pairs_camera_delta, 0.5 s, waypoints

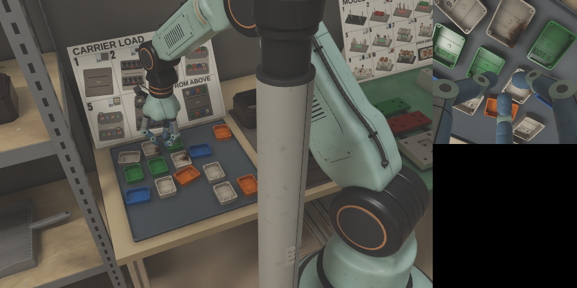R -146 -13 1009, -6 76 64, 93 -18 31, 19, tips 0 -17 147, 15 9 147, -15 8 146. Base. Camera 744, -2 -75 -67

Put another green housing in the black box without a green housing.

position x=-94 y=+62 z=-28 rotation rx=-1.0 ry=-1.9 rz=+2.1 index index_x=+0 index_y=-1 index_z=+0 middle middle_x=+0 middle_y=+0 middle_z=+0
